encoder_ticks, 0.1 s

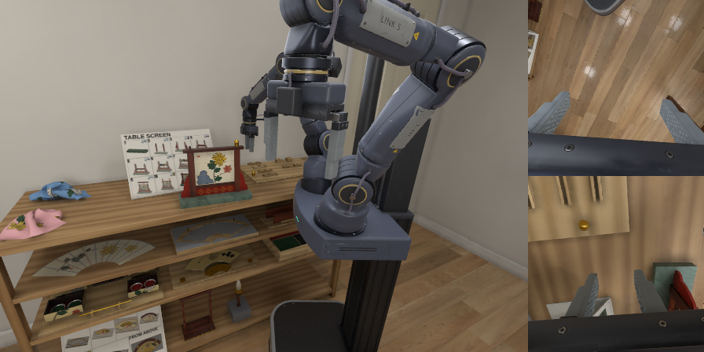R joints -27 28 -77 102 16 57 -76, 364 -441 190, 0 0 -100, -42 91 0, 43. L joints -16 -15 -33 84 -28 101 21, 259 459 416, 0 0 -100, -71 71 0, 110. Torso joints 590. Base. Camera 327 864 544, -3 -93 -36, -100 2 3
1745,2368,1177,3211,2226,2691,1180,43,1870,1880,1676,3005,1734,3196,2290,110,590,0,0,2048

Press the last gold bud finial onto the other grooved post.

1896,2406,1260,3207,2282,2627,1090,43,1870,1880,1676,3005,1733,3196,2290,110,590,0,0,2048
